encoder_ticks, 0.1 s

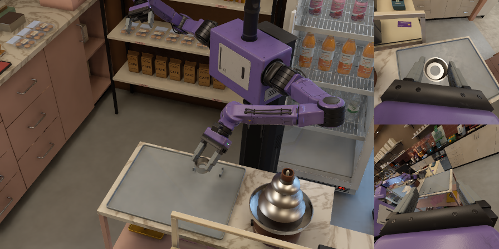R joints 143 117 79 124 114 80 -36, 379 -341 381, 59 77 -22, 70 -63 -32, 94. L joints 137 74 42 130 28 71 57, 550 307 170, 77 11 -62, 15 -99 0, 57. Torso joints 792. Camera 1274 1179 1319, -46 -61 -65, -79 61 0
3670,3380,2946,3463,3346,2961,1643,94,3610,2887,2531,3525,2372,2853,2699,57,792

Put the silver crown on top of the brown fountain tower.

3670,3380,2946,3463,3345,2960,1644,94,3718,2980,2534,3532,2396,2984,2567,47,792
